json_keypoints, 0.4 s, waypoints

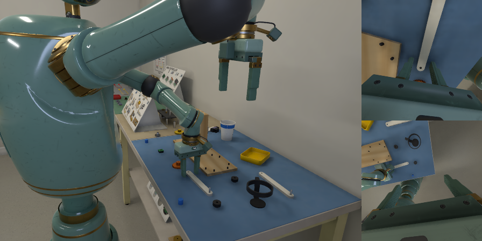R 392 -286 369, 0 0 -100, 0 -100 0, 110. L 395 -34 13, 0 0 -100, -100 -6 0, 42. Base. Camera 23 -808 486, 37 88 -30, 92 -39 2
{"right": {"points": [391.8, -286.1, 489.4, 392.0, -221.1, 369.3, 391.9, -351.1, 369.4]}, "left": {"points": [394.3, -33.9, 133.4, 363.7, -36.1, 13.3, 425.6, -32.5, 13.5]}, "base": [0.0, 0.0, 0.000]}

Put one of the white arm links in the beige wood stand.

{"right": {"points": [391.8, -286.3, 489.3, 392.0, -221.3, 369.2, 391.9, -351.3, 369.3]}, "left": {"points": [394.8, -34.1, 133.8, 377.7, -35.6, 13.8, 412.7, -33.6, 13.9]}, "base": [0.0, -0.2, 0.000]}
